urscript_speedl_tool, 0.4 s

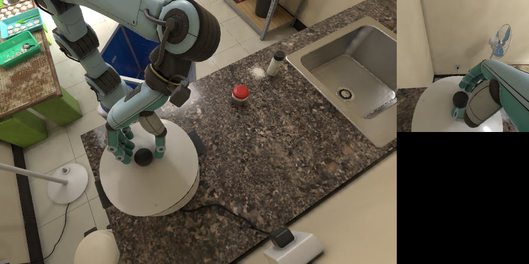R -133 395 126, 2 89 -45, -100 -2 -9, 49, tips 18 23 147, 25 90 149, 4 90 149, -14 88 145, -33 89 130. Camera 649, -2 91 41, 100 3 0

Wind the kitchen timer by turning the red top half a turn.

speedl(in_tool([-0.033, -0.061, -0.106, 0.29, 0.02, -0.54]), a=5)
rq_move(128)
set_thumb([0.000, -0.008, 0.002])
set_index([-0.001, 0.010, 0.001])
set_middle([0.002, 0.009, 0.001])
set_ring([0.000, 0.011, 0.000])
set_little([0.000, 0.012, 0.000])
